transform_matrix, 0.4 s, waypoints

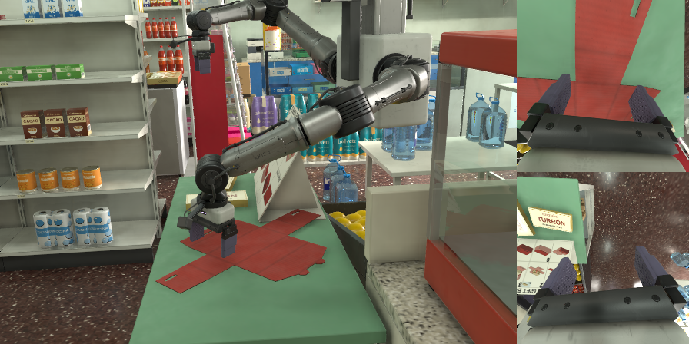R 506 -416 1242, 0 0 -100, 0 -100 0, 94. L 647 399 918, 5 -10 -99, 54 -83 11, 94. Base. Camera 816 1453 1412, -25 -92 -29, -96 27 -4
right matrix: 1.000 0.000 0.000 0.506 0.000 -1.000 0.000 -0.416 0.000 0.000 -1.000 1.242; gripper: 0.094
left matrix: 0.840 0.541 0.046 0.647 0.543 -0.834 -0.100 0.399 -0.016 0.108 -0.994 0.918; gripper: 0.094
base: 0.000 0.000 0.000

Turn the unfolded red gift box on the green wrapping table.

left matrix: 0.838 0.543 0.058 0.649 0.546 -0.834 -0.083 0.401 0.003 0.101 -0.995 0.876
